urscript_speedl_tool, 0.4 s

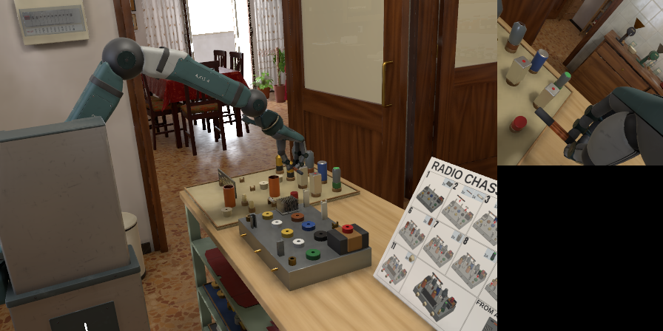R 92 443 1289, 0 100 0, 92 0 39, 3, tips 16 39 124, 22 58 125, 4 58 125. Base. Camera 1422, -3 32 95, 100 8 0

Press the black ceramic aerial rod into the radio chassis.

speedl(in_tool([0.000, 0.000, 0.000, 0.00, 0.00, 0.00]), a=5)
rq_move(255)
set_thumb([0.000, 0.000, 0.000])
set_index([0.000, 0.003, 0.001])
set_middle([0.000, -0.004, -0.002])
set_base([-0.207, 0.000, 0.000])
